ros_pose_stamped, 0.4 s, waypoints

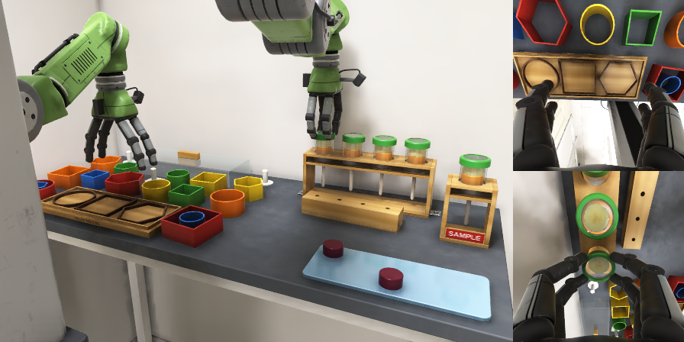R 681 -106 166, 1 0 -100, -100 0 -1, 31, tips 19 -23 146, 18 24 146, -18 24 146, -18 -24 146. L 393 263 137, 0 0 -100, 0 -100 0, 126, tips 18 74 147, 18 -74 147, -18 -74 147, -18 74 147. Base. Camera -251 -391 387, 85 43 -31, 44 -90 -2
right_pose: {position: {x: 0.6807, y: -0.1064, z: 0.1658}, orientation: {x: -0.706, y: 0.708, z: -0.005, w: 0.002}}
right_gripper: {position: 0.0313}
right_thumb: {thumb_x: 0.0192, thumb_y: -0.0231, thumb_z: 0.1459}
right_index: {index_x: 0.0184, index_y: 0.0241, index_z: 0.1458}
right_middle: {middle_x: -0.0184, middle_y: 0.0244, middle_z: 0.1461}
right_ring: {ring_x: -0.0184, ring_y: -0.0240, ring_z: 0.1459}
left_pose: {position: {x: 0.3935, y: 0.2631, z: 0.1375}, orientation: {x: -1.000, y: 0.000, z: 0.001, w: 0.000}}
left_gripper: {position: 0.1261}
left_thumb: {thumb_x: 0.0184, thumb_y: 0.0740, thumb_z: 0.1466}
left_index: {index_x: 0.0184, index_y: -0.0741, index_z: 0.1465}
left_middle: {middle_x: -0.0184, middle_y: -0.0741, middle_z: 0.1465}
left_ring: {ring_x: -0.0184, ring_y: 0.0741, ring_z: 0.1465}
base: {forward: 0.0000, left: 0.0000, turn_left: 0.000}

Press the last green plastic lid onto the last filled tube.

right_pose: {position: {x: 0.6800, y: -0.1066, z: 0.1661}, orientation: {x: -0.706, y: 0.708, z: -0.004, w: 0.001}}
right_gripper: {position: 0.0386}
right_thumb: {thumb_x: 0.0194, thumb_y: -0.0280, thumb_z: 0.1461}
right_index: {index_x: 0.0184, index_y: 0.0295, index_z: 0.1461}
right_middle: {middle_x: -0.0184, middle_y: 0.0298, middle_z: 0.1464}
right_ring: {ring_x: -0.0184, ring_y: -0.0291, ring_z: 0.1461}
left_pose: {position: {x: 0.3934, y: 0.2632, z: 0.1374}, orientation: {x: -1.000, y: 0.000, z: 0.001, w: 0.000}}
